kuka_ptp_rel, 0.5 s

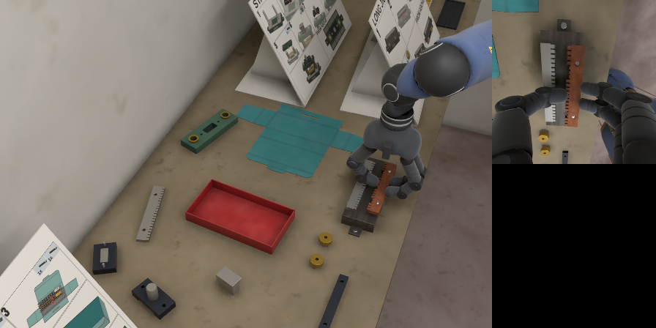R joints 153 40 -117 130 -73 46 -25, 512 -182 43, 0 0 -100, -94 -34 0, 18, tips 0 -22 159, 15 19 160, -15 19 160. Torso joints 235. Base. Camera 86 670 987, 50 -52 -69, -73 -69 -1

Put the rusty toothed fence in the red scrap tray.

PTP_REL {A1 0.54, A2 -0.15, A3 0.30, A4 -0.62, A5 -0.68, A6 0.91, A7 -0.62}
GRIP(3.5)
